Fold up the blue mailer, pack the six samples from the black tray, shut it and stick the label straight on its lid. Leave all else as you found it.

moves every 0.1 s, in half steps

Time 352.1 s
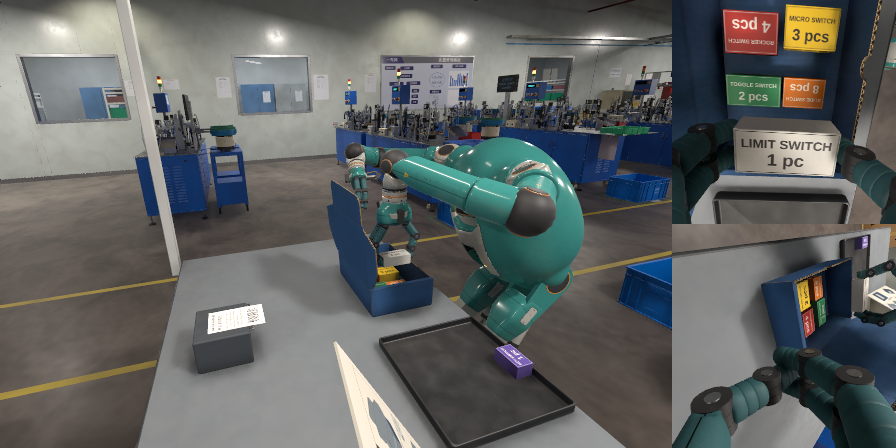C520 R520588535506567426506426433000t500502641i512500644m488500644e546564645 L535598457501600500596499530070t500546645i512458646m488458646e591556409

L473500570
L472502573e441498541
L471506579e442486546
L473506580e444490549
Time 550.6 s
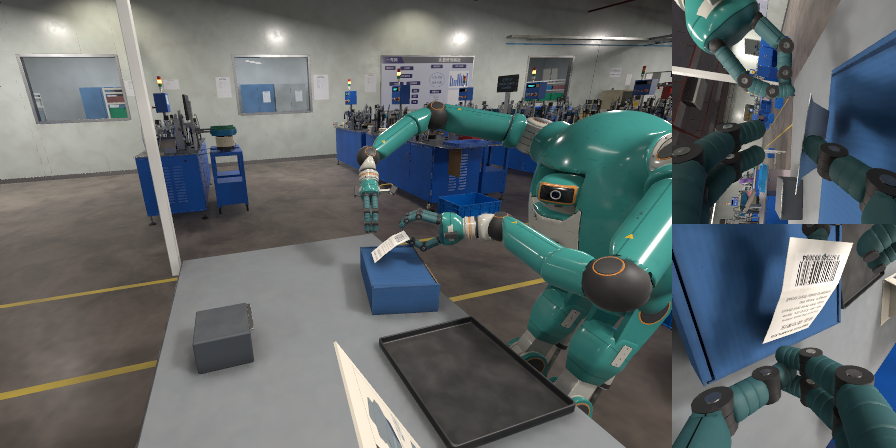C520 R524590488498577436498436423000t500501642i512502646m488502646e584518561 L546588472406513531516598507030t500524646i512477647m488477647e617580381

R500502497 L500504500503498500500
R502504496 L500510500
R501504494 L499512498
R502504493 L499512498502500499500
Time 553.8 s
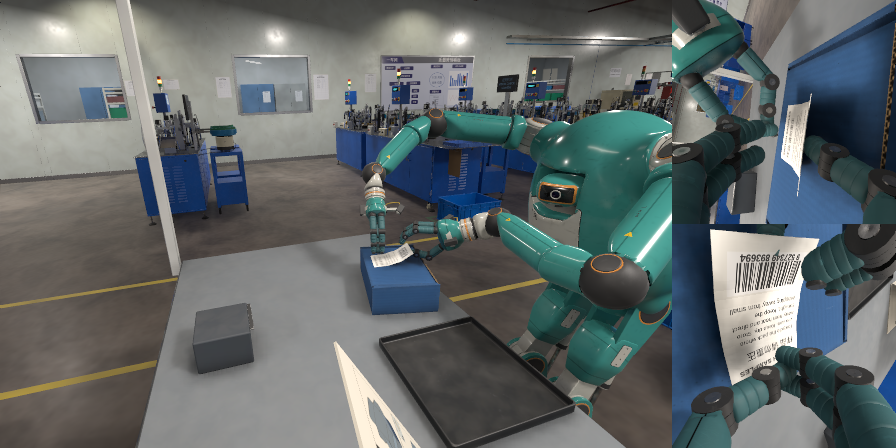C520 R527601474498577436498436423000t500501642i512502646m488502646e581523552 L548598472412536531541590512030t500524645i512477647m488477647e616578381

R502506493 L500504500t500500501
L500502500500500497500
hold
R500500500
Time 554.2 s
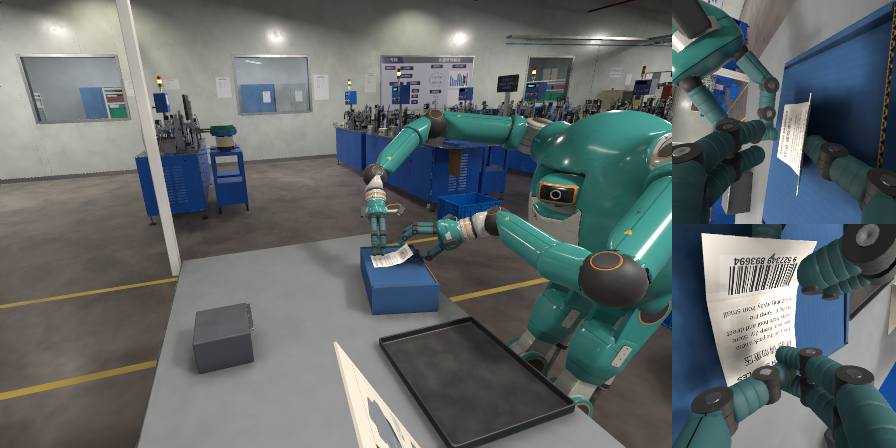C520 R528602473498577436498436423000t500501642i512502646m488502646e581524552 L548599472413538531543589512030t500524646i512477647m488477647e616578381

L500500500
hold
hold
hold
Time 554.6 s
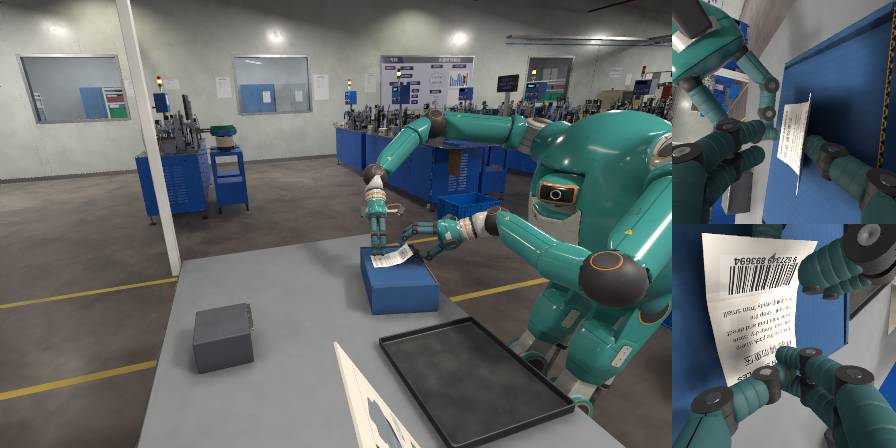C520 R528602473498577436498436423000t500501642i512502646m488502646e581524552 L548599472413538531543589512030t500524646i512477647m488477647e616578381

hold
hold
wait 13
Lt500500499
hold
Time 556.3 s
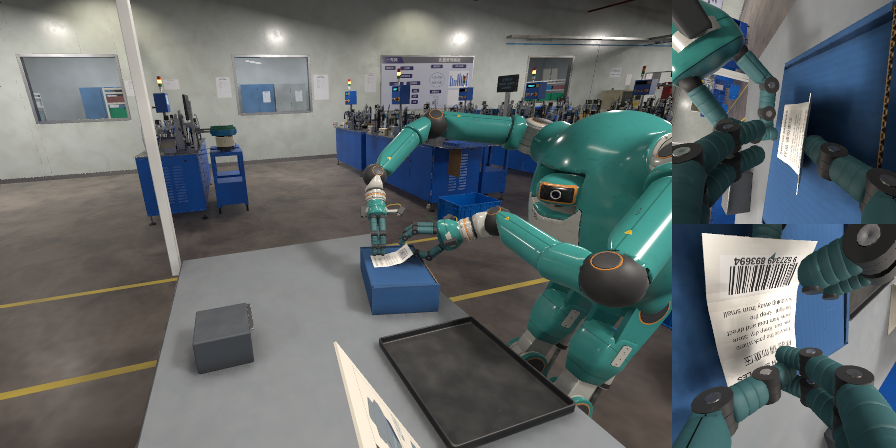C520 R528602473498577436498436423000t500501642i512502646m488502646e581524552 L548599472413538531543589512029t500524646i512477647m488477647e616578381

hold
hold
hold
hold
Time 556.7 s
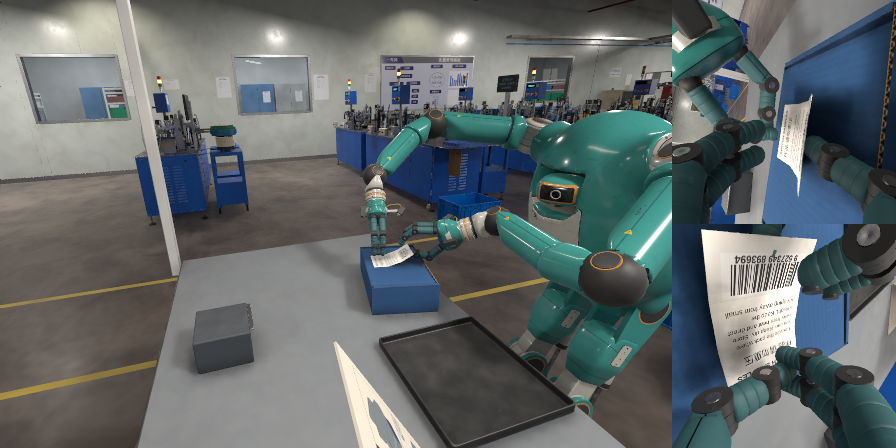C520 R528602473498577436498436423000t500501642i512502646m488502646e581524552 L548599472413538531543589512030t500524645i512477647m488477647e616578381

Lt500500501
hold
hold
hold
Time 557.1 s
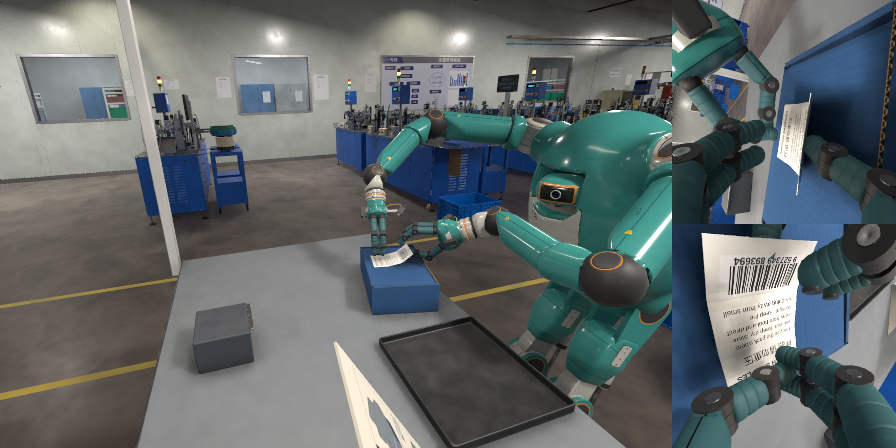C520 R528602473498577436498436423000t500501642i512502646m488502646e581524552 L548599472413538531543589512030t500524646i512477647m488477647e616578381

hold
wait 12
R500502500
R502504499
R503508498 Lt500501499
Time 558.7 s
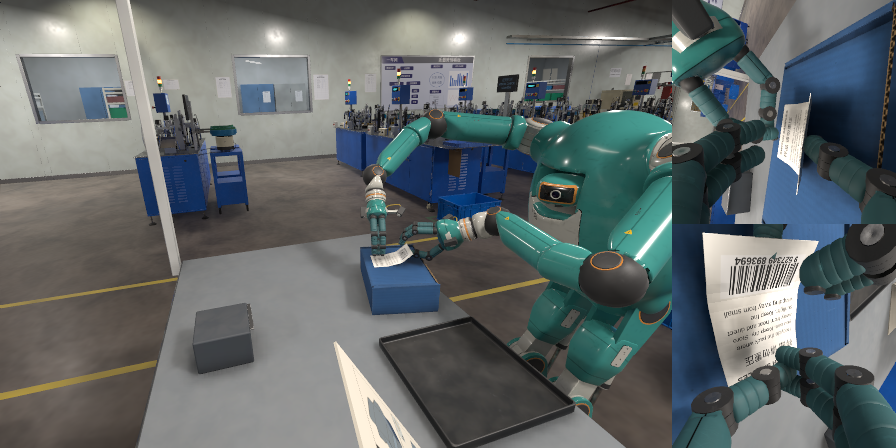C520 R528603473498577436498436423000t500501642i512502646m488502646e581524552 L548599472413538531543589512030t500524646i512477647m488477647e616578381

R503510498
R502510499
R502510499
R502512499
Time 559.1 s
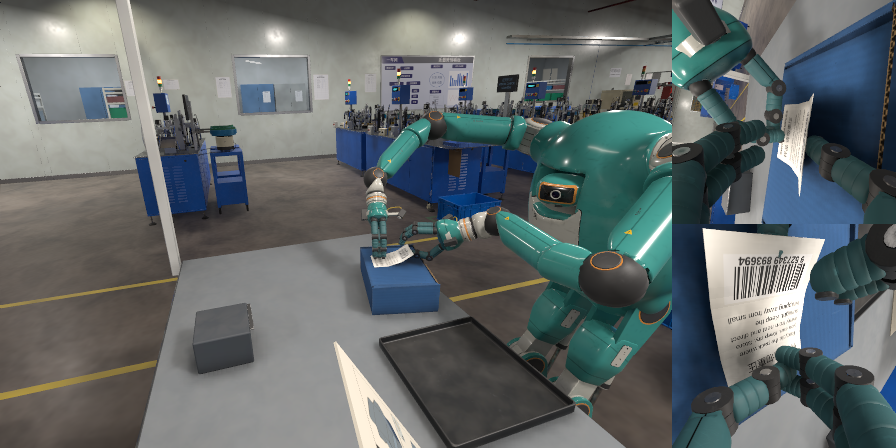C520 R528605473498577436498436423000t500501642i512502646m488502646e581525552 L548599472413538531543589512031t500525645i512477647m488477647e616578381

R500512500499500498500 Lt500499501
R499510498
R499510498
R500510500
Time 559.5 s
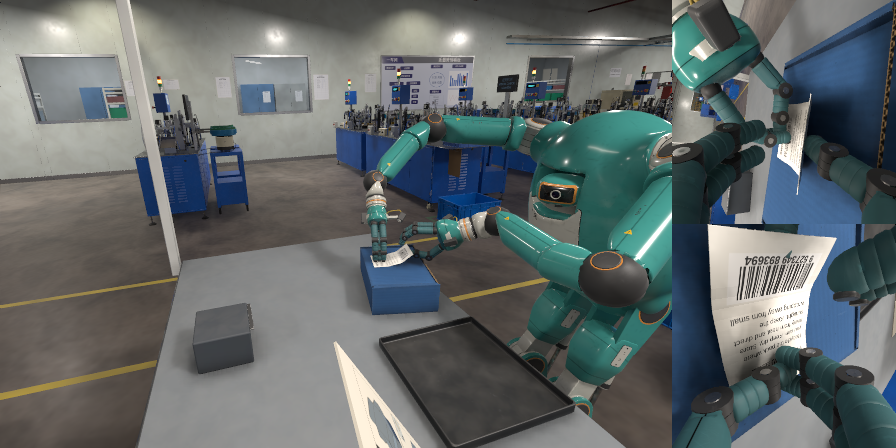C520 R528607473499576435498435424000t500501642i512502646m488502646e581527551 L548599472413538531543589512030t500524646i512477647m488477647e616578381

R500512500t500516491i500485492m500484492
R501514502t500512494i500488494m500487494
Rt500507496i500491496m500490496
Rt500503499i500495498m500493498
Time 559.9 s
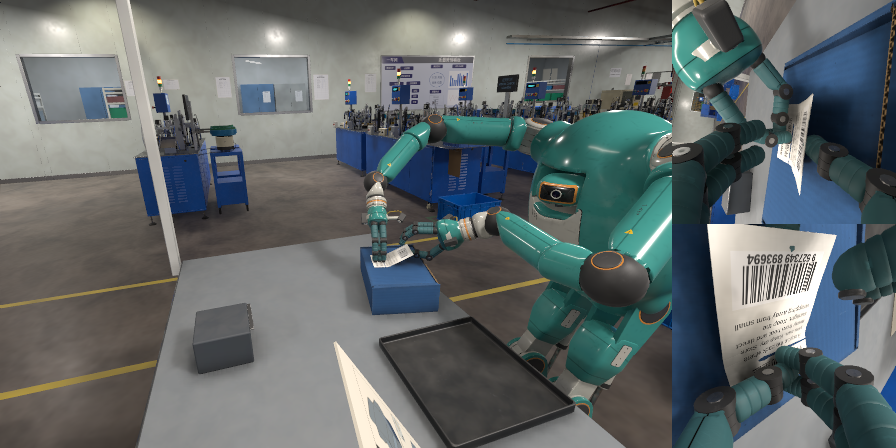C520 R528607473498576435498435424000t500503642i512501646m488502646e581527551 L548599472413538531543589512030t500524646i512477647m488477647e616578381

Rt500499501i500498499m500496499
R500514500 Lt500499499
hold
hold
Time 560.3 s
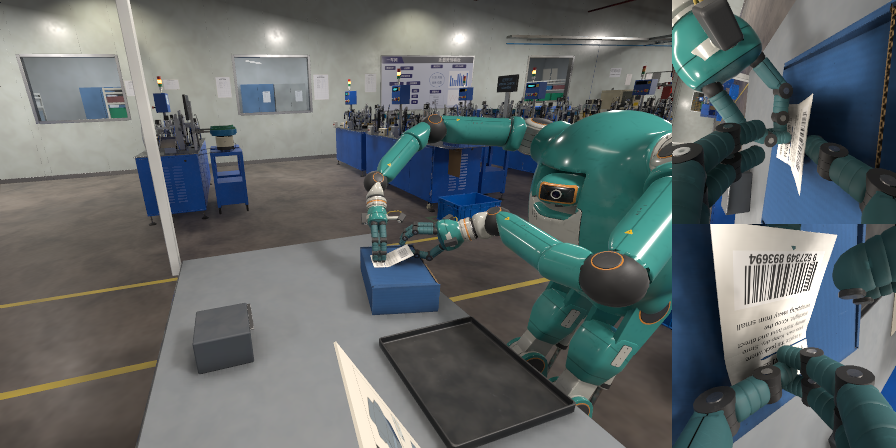C520 R528607473498576435498435424000t500502643i512503646m488503646e581528552 L548599472413538531543589512030t500524645i512477647m488477647e616578381

hold
hold
hold
hold
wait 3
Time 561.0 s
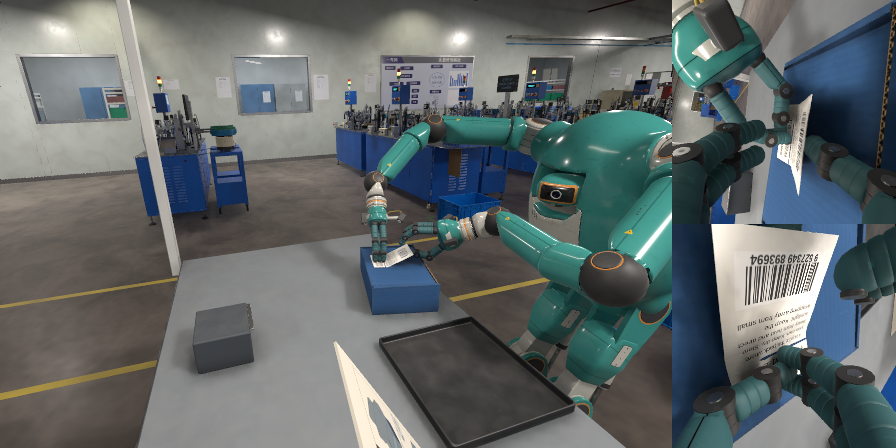C520 R528607473498576435498435424000t500502643i512503646m488503646e581528552 L548599472413538531543589512029t500524645i512477647m488477647e616578381

L497500500500500497500
L497500500499500496500
L494500499500500493500t500500501
L494502499501500492500
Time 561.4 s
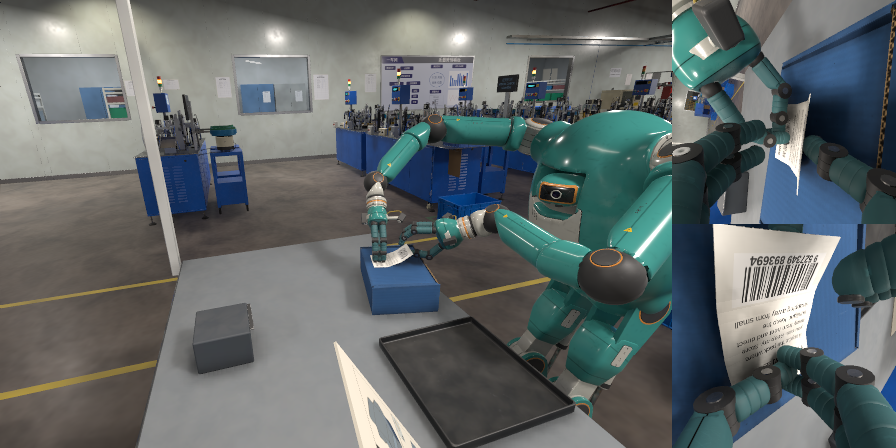C520 R528607473498576435498435424000t500502643i512503646m488503646e581528552 L547599472414542531547588512029t500523645i512477647m488477647e615577381

L494502499501500492500t500501501
L494502499501500492500t500501500
L494502499500500490500
L494502499498502491500
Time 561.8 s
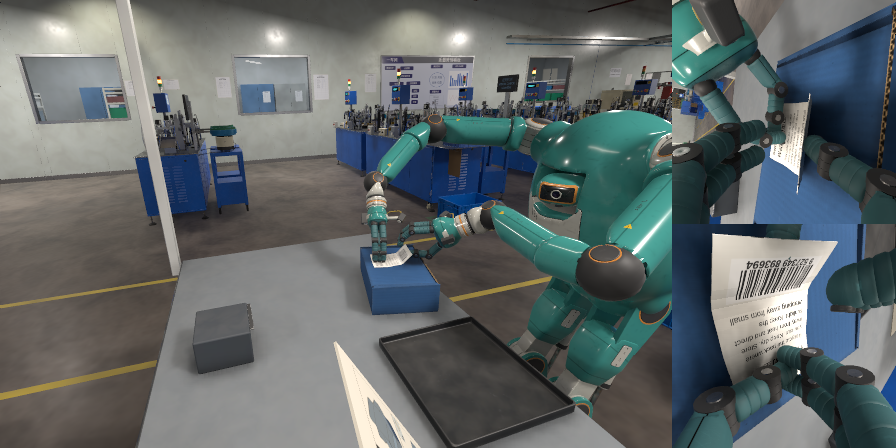C520 R528607473498576435498435424000t500502643i512503646m488503646e581528552 L547599472417547531552584512030t500524646i512477647m488477647e614575381

L496500498500500493500
L497500500501500492500
L497502500501500492500
L496502501500500490500
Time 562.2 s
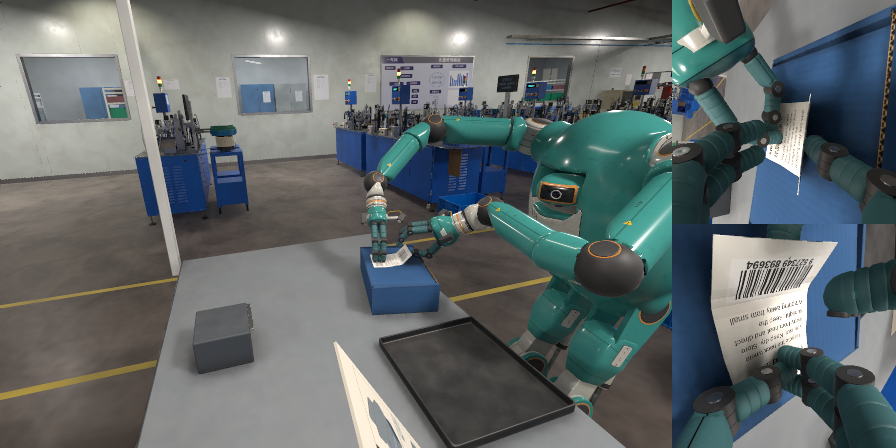C520 R528607473498576435498435424000t500502643i512503646m488503646e581528552 L547599472420552531557581512030t500524646i512477647m488477647e613573381

L497502500500500490500
L497500500501500492500
L497502500501500492500
L497500500501500492500e492482499
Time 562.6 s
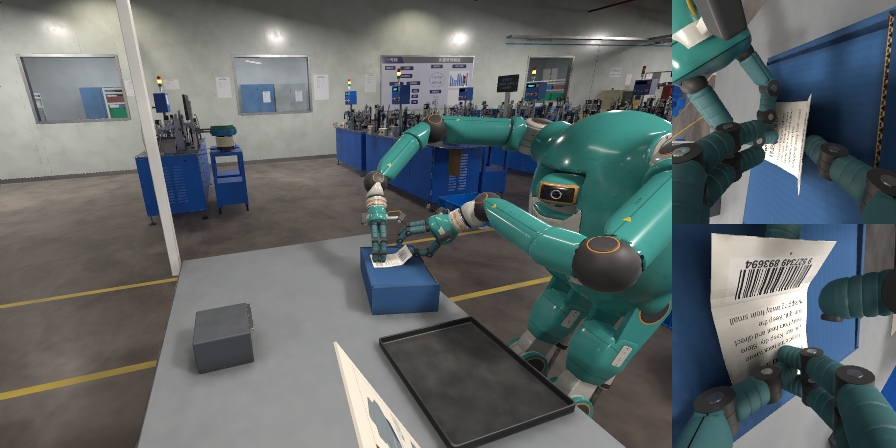C520 R528607473498576435498435424000t500502643i512503646m488503646e581528552 L546600472424557532563577513030t500524646i512477647m488477647e611571381

L497500500500500490500e490482500
L497500500498500491500
L497502500500500493500
L497500500501500492500
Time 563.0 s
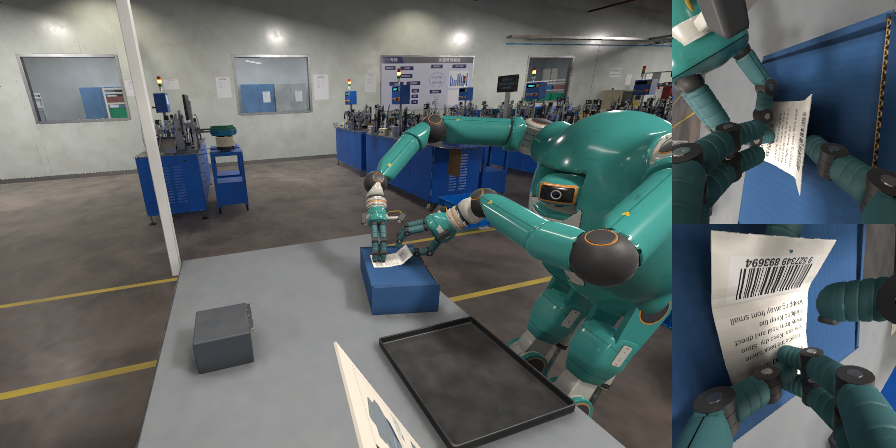C520 R528607473498576435498435424000t500502643i512503646m488503646e581528552 L546600472427561532567573513030t500524646i512477647m488477647e610568382

L497500500501502492500
L500500500501502492500
L503500500500500490500
L507502500500500490500
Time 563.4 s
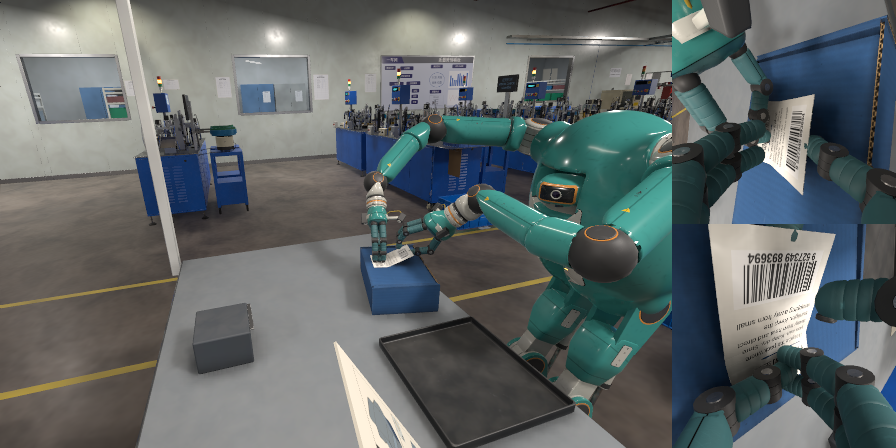C520 R528607473498576435498435424000t500502643i512503646m488503646e581528552 L547599472432566532572568513030t500524646i512477647m488477647e609566382

L510502500500500493500
L514500502501500494500
L515498504501500494500t500500499
L510498500
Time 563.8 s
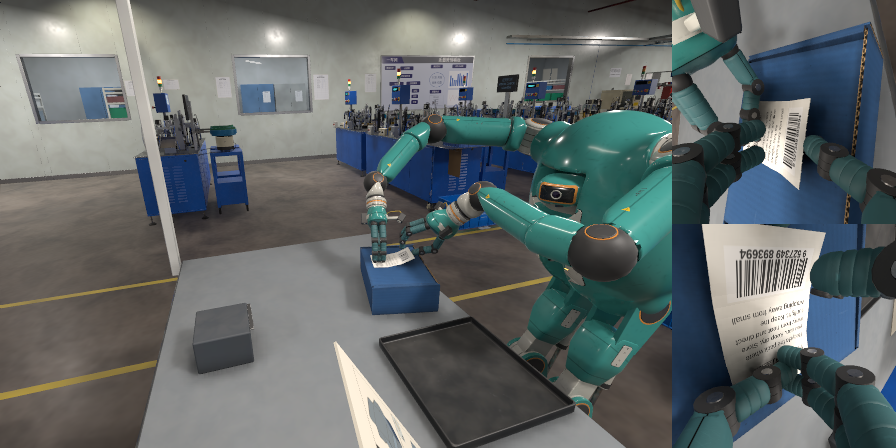C520 R528607473498576435498435424000t500502643i512503646m488503646e581528552 L550599472434568532574565513030t500524645i512477647m488477647e609566382

L510498500
L510500500
L510498500t500500501
L510498500
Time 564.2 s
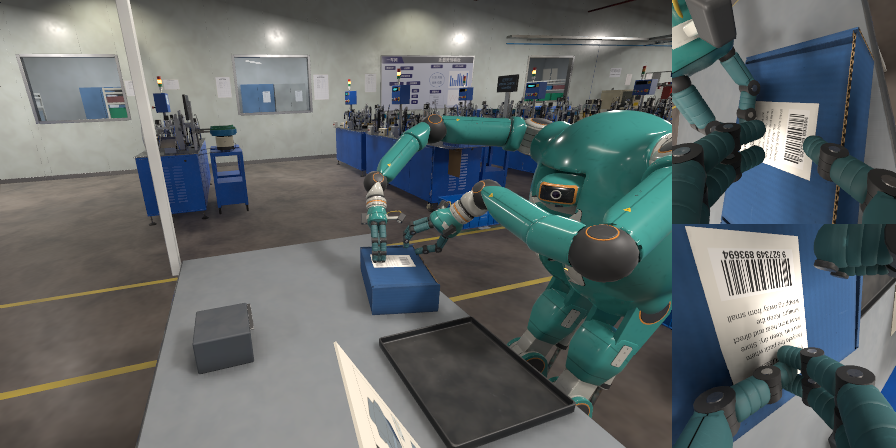C520 R528607473498576435498435424000t500502643i512503646m488503646e581528552 L552599472434568532575565513030t500524645i512477647m488477647e609566381

L510496500
L509498498
L508498501
L508498501
